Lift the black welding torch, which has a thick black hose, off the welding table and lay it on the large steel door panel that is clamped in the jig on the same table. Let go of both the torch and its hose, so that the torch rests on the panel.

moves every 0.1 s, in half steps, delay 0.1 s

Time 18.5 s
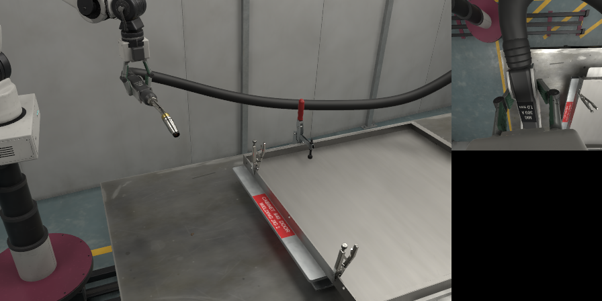C530 R431620558499600500588501547044e320512593

hold
hold
R500484500
R498482500
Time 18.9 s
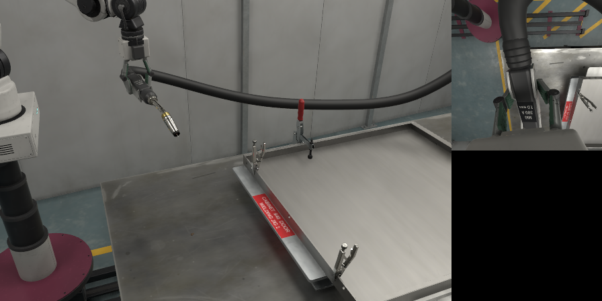C530 R431620558499600500588501547044e320510593

R496478499499502494500
R494474499
R494468499501500494500
R492464497501500494500
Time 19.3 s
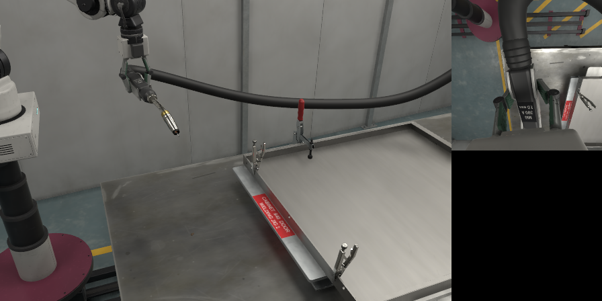C530 R430618558499600499588502547044e319510593

R489458495501498496500
R487452494501498496500
R485448492501498496500
R483442490501496496500
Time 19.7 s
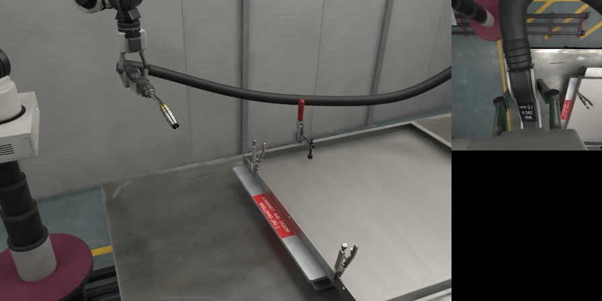C530 R428613557498600499587502549044e317509594

R480438489502494498500
R482434486502494498500
R481430482502494498500
R481428480500494498500
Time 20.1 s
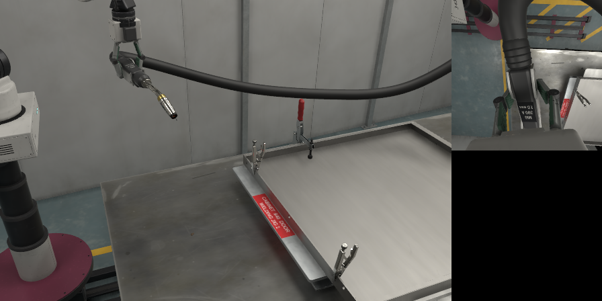C530 R425604554496600500584503553044e312508595

R476424475500492498500
R478424471502492498500
R477422467502490498500
R477420465502490498500
